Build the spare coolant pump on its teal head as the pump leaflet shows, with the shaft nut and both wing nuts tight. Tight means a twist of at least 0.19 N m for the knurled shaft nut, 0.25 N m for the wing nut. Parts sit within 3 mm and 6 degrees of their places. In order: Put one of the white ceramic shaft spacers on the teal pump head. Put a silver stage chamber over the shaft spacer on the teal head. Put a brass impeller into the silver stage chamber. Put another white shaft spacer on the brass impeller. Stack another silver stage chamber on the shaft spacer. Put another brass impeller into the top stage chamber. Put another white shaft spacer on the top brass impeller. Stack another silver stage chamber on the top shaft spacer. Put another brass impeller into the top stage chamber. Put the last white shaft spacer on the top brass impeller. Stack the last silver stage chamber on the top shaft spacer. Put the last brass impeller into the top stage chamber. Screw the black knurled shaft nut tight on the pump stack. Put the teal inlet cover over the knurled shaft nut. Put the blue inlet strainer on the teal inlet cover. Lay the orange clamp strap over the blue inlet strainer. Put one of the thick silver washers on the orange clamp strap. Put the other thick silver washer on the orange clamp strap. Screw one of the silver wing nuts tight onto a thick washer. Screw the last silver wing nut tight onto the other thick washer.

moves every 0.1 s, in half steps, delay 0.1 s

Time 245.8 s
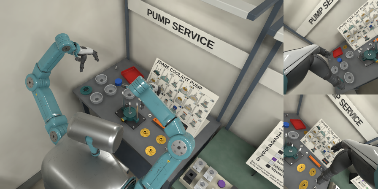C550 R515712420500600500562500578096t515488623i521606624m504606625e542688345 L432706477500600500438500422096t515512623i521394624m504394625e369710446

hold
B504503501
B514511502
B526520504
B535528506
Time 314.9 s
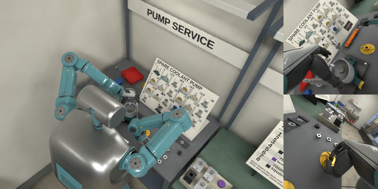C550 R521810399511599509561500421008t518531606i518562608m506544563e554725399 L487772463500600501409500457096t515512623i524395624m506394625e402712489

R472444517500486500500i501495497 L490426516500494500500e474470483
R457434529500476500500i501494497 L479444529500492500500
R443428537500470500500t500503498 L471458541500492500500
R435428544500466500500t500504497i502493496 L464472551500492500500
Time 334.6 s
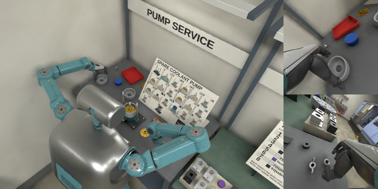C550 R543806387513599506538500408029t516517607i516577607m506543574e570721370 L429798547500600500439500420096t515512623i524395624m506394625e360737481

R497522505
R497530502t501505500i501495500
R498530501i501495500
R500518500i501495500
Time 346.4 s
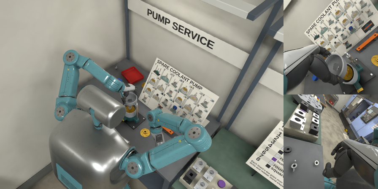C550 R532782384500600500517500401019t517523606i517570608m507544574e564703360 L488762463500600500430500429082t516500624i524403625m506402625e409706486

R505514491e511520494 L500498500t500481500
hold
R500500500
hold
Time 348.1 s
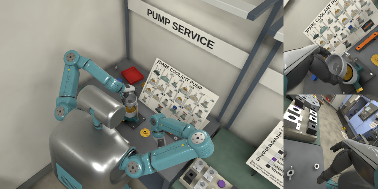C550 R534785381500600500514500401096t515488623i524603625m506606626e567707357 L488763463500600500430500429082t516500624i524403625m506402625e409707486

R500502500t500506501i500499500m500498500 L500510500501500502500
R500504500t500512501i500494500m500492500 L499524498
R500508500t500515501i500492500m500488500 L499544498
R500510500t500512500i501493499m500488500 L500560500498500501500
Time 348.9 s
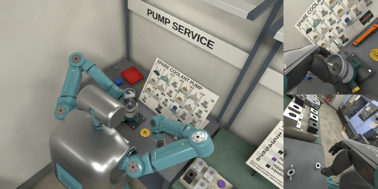C550 R534789381500600500514500401058t515512625i524585625m506585625e568709359 L487779463499600500430499429082t516500624i524403625m506402625e413713489

R500526500t500502500i500495500m500495500e513534507 L500512500
R502528499t500502500i500495500m500495500e511528507
R500528500i500498500m500498500e506520511
R500524500t499500500e505516509
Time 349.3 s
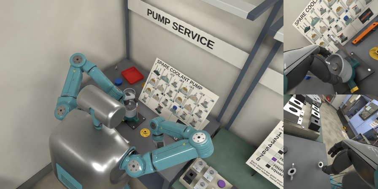C550 R534795381500600500514500401043t515518625i524576625m506576625e570714361 L487781463499600500430499429082t516500624i524403625m506402625e414715490

R500522500t500503499i500498499m500498499e505522509
R500518500t500501500i500499500m500499500e505524506
R500516500e505520503
R500512500t500499500e506520501
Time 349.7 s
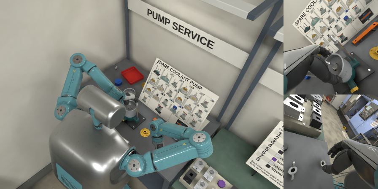C550 R534799381500600500514500401039t515520624i524574625m506574625e571719363 L487781463499600500430499429082t516500624i524403625m506402625e414715490

R500508500
R500506500
hold
hold
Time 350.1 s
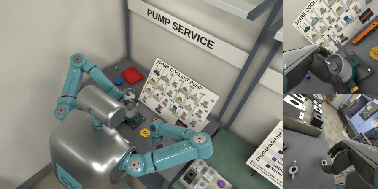C550 R534801381500600500514500401040t515519624i524574625m506574625e572721363 L487781463499600500430499429082t516500624i524403625m506402625e414715490

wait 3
Lt500491501i499505501m500504501
L500500500500498500500t500501500i500501500m500501500
Li500499500m500499500
L500498500500502500500t500501500i500498500m500498500
L500492500t500501500i500497500m500497500
L500480500t500502500i500497500m500497500
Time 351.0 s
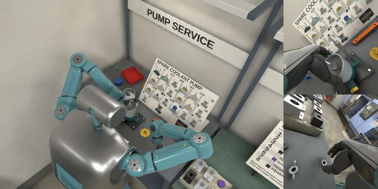C550 R534801381500600500514500401040t515519624i524574625m506574625e572721363 L487781463499600500430499429086t515502624i524402625m506400625e414715490

L500464500t500509500i500497501m500494500
L500450500t500510499i499497500
L500444500i500496499
L500446500i500497499
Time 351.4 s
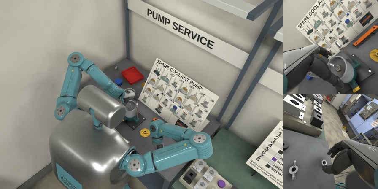C550 R534801381500600500514500401040t515519624i524574625m506574625e572721363 L487774463500600500429499429096t515511624i524397625m506395625e412712489

L500458500e489474489
L500472500e493480491
L500486500e496494498
hold
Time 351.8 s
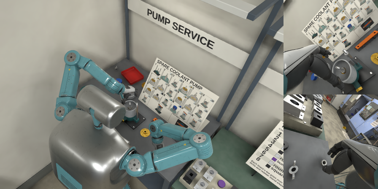C550 R534801381500600500514500401040t515519624i524574625m506574625e572721363 L487765463499600500430500429096t515513623i524394624m506394625e409707486

Lt500499500
hold
hold
hold
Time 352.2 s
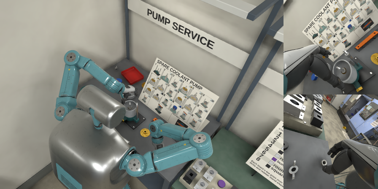C550 R534801381500600500514500401040t515519624i524574625m506574625e572721363 L487764463499600500429499429096t515512623i524394624m506394625e409707487

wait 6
Li498500500m500509500
Li495500500m499530494
Li493500500m499552474
Li494501500m500550454
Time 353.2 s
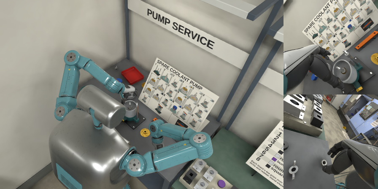C550 R534801381500600500514500401040t515519624i524574625m506574625e572721363 L487764463499600500430499429092t515512623i521394624m506416622e409707487

Li496501500m500529458
Li498500500m501509480
Lm501502493
Lm500500497
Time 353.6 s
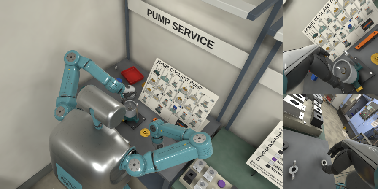C550 R534801381500600500514500401040t515519624i524574625m506574625e572721363 L487764463499600500430499429071t515512623i516394624m506456578e409707487

Lm500500497
hold
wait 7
L500486503t500490501i500504501
L501472507t500485501i500509501
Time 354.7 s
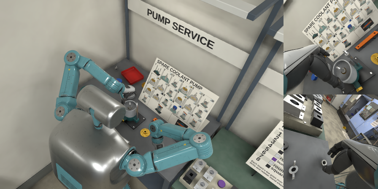C550 R534801381500600500514500401040t515519624i524574625m506574625e572721363 L487764463499600500430499429071t515512623i516394624m506457575e409707487

L499458521t500485498i500511501
L498454540499500498500t500487491i500513496
L499462564498500497500t500487483i499513489
R500500500 L500474584498500497500t500491486i500513483e461518508
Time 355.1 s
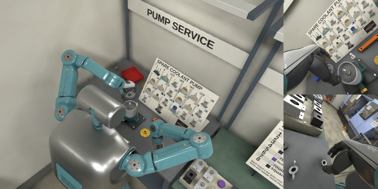C550 R534801381500600500514500401040t515519624i524574625m506574625e572721363 L487756467500600499430499429046t516493621i516408624m506457575e405706486

L501488591498500497500i500507489e465524510
L502498590498500497500t500498497i501503493e472524509
L507512586t500498499i500501500m500500499
L513524584499500498500t500495499i500504500m500500497
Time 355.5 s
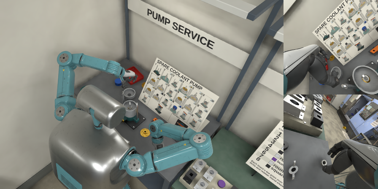C550 R534801381500600500514500401040t515519624i524574625m506574625e572721363 L488753485502600497429499429030t516484607i516422609m506457575e398711488

L522538582499500496500t501500500i500501499m501500500
L527548583499498496500t500501500m500500501
L533558581498498497500
L538564574498500497500e531532511
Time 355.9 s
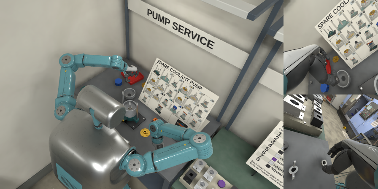C550 R534801381500600500514500401040t515519624i524574625m506574625e572721363 L492760503504600495430499429027t516482607i516423608m507457574e399718491

L543572568499500496500
L544574562499500496500
L546578558499500496500
L547578557498500494500
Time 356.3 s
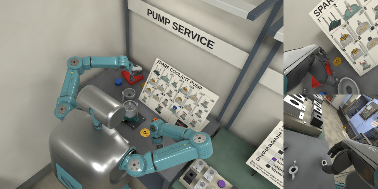C550 R534801381500600500514500401040t515519624i524574625m506574625e572721363 L500775518505600493430499429028t516483607i516423607m506457574e408726493

L546580555
L545582554499500496500
L543580548498500494500e564550491
L537574540
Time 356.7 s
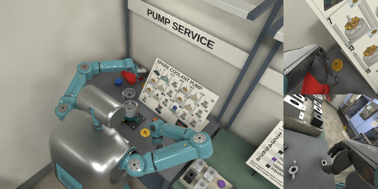C550 R534801381500600500514500401040t515519624i524574625m506574625e572721363 L510792530508599491429499429028t516483607i516423607m506457574e420737494

L524556527
L516538513
L507518505
L503506500
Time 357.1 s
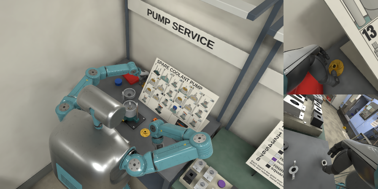C550 R534801381500600500514500401040t515519624i524574625m506574625e572721363 L515804536510599490429500429028t516483607i516423607m506457574e429745491

hold
hold
hold
L501510502t501495500i501505500
L501522502
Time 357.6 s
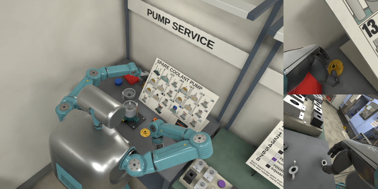C550 R534801381500600500514500401040t515519624i524574625m506574625e572721363 L516805536510599491429500429028t516483607i516423607m506457574e430746491

L503530500497498500500i501505500
L503528500t500498500i500505500
L500518500500500500500t500498500i500505500
L500506500i500505501
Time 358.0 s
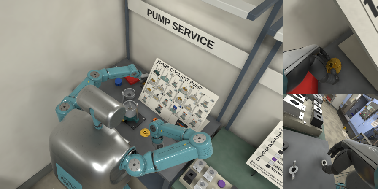C550 R534801381500600500514500401040t515519624i524574625m506574625e572721363 L516810536510599490430500429020t517478607i517429607m506457574e431749490

Lt501497500i501505500
Lt501496500i501505500
Li501505500
Lt500496500i500505500
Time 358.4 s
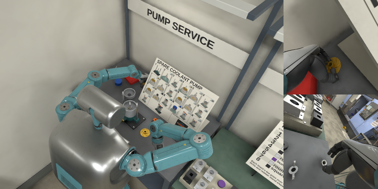C550 R534801381500600500514500401040t515519624i524574625m506574625e572721363 L516810536510599490430500429014t517475606i518435608m506457574e431749490

Lt500496500i499500500
Lt500496500i500499500
Lt500499500i500501500
Lt500499499i501505498m500500499
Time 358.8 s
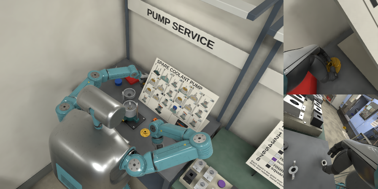C550 R534801381500600500514500401040t515519624i524574625m506574625e572721363 L516810536510599490430500429009t518471606i518437608m506457574e431749490

Lt500496498i501508497m500500497
Lt501493497i502509496
L499498498m500500497
L500494500t500492497i501510496m500500497
L500482500i501510496m500500497
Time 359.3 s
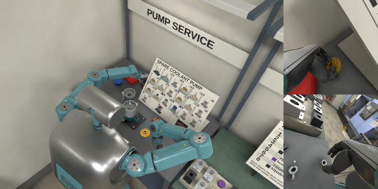C550 R534801381500600500514500401040t515519624i524574625m506574625e572721363 L516810536510599490430500429007t519470606i519438608m506456571e431749490

L498466497m500500497
L482446481500498500500
L468434459500496500500m500500497e438442521
L453430443500494500500
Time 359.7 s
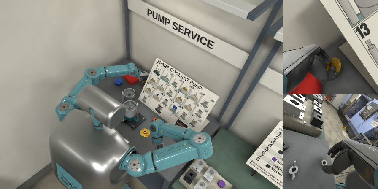C550 R534801381500600500514500401040t515519624i524574625m506574625e572721363 L514802534510599490430500428007t518470607i518438609m506456567e427745492

L444432432498492501500i502510494m500500497
L442434426498492501500
L442436423498492501500
L444436422498492501500m500499499e435456495
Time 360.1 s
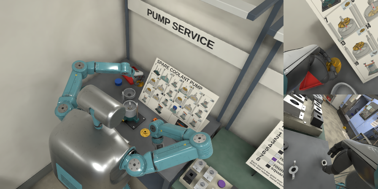C550 R534801381500600500514500401040t515519624i524574625m506574625e572721363 L502788519511599491434501424007t518469607i518438609m506456564e410733495

L450436420498492501500e445458492
L457434417498492501500e459456489
L463434414498492501500
L469432412498492501500
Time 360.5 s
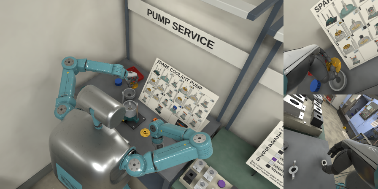C550 R534801381500600500514500401040t515519624i524574625m506574625e572721363 L492775503512599492439501421007t518469607i518438609m506455563e399725493

L478430410498492501500
L487432409498492501500
L494436408498492501500e525444480
L499448412498494501500
